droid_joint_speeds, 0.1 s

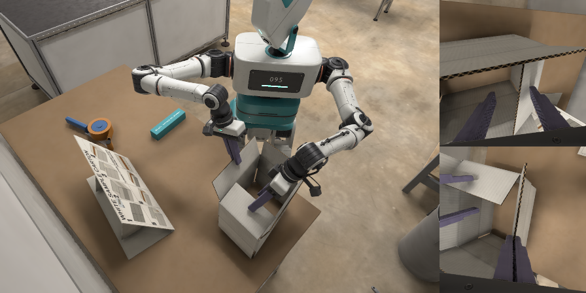R joints 105 51 -84 113 -76 81 98, 445 -130 1041, 20 32 -93, -51 -78 -37, 2. L joints 89 7 -68 58 90 -85 -71, 580 -55 1008, 8 -43 -90, 84 -46 29, 65. Torso joints 328. Base. Camera 1043 -171 1853, -63 -2 -78, -7 100 3

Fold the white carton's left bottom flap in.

[0.01, 0.00, 0.00, 0.01, 0.00, 0.00, 0.02, 1.00, -0.09, -0.10, -0.05, -0.21, -0.01, -0.07, -0.15, 0.50, 0.000, 0.000, 0.000, 0.00]
